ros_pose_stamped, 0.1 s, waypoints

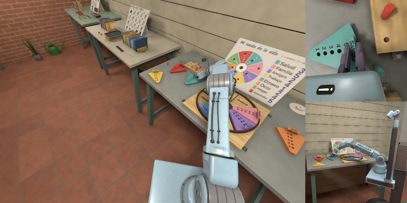R 830 -31 880, 47 53 -70, 75 -66 0, 11. Base. Camera 16 197 1448, 64 11 -76, 16 -99 0
pose: {position: {x: 0.8300, y: -0.0308, z: 0.8805}, orientation: {x: -0.841, y: -0.380, z: -0.351, w: 0.158}}
gripper: {position: 0.0114}
base: {forward: 0.0000, left: 0.0000, turn_left: 0.000}

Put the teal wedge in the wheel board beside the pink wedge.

pose: {position: {x: 0.8271, y: -0.0350, z: 0.9027}, orientation: {x: -0.841, y: -0.380, z: -0.351, w: 0.158}}
gripper: {position: 0.0003}
base: {forward: -0.0002, left: -0.0002, turn_left: 0.000}
